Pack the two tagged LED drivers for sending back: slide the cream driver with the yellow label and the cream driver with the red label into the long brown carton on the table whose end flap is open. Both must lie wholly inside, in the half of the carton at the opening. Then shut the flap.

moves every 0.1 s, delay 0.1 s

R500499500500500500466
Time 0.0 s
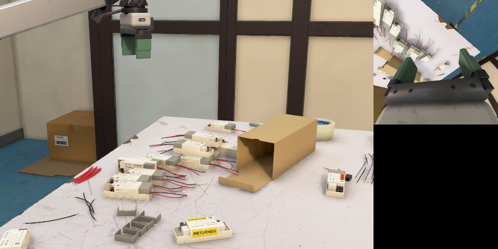C515 R465529540500600500453500588094e444487529

R503502492
R507506480500501501500
R512512465499503501500
R516516454499503501500
R518518448499503502500
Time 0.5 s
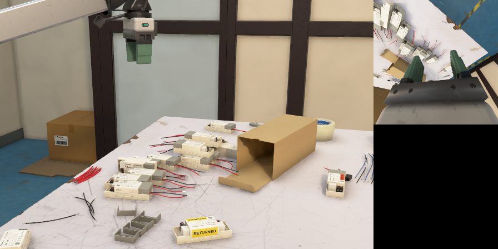C515 R469533529499600499456500590060e447490521

R519518446499503502500
R519518445499503502500
R519518445499504502500
R519518446499504501500
R519518446499503501500
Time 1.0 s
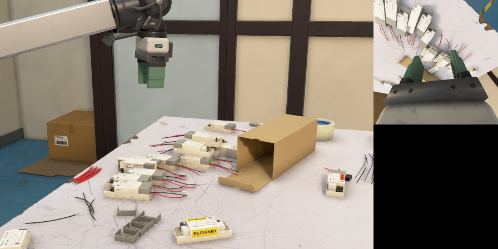C515 R479544496495600498462500592060e459502490

R519518446499503502500
R519518446499504502500
R519518446499504502500
R519518446499503501500
R519518447499503501500
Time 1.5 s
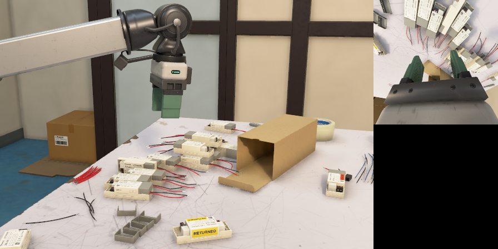C515 R488554469492600498468499595060e467509468

R518519447499503502500
R518518446498504502500
R518518446498504502500
R519518446499503502500
R519518446499502502500
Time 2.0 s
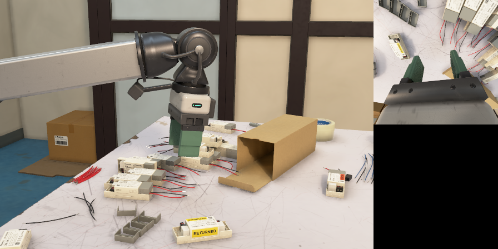C515 R498565439488599497474500597060e478519442

R518517448499502503500
R517517450499502504500
R514514458499502503500
R510509470499501502500
R506505483499500501500
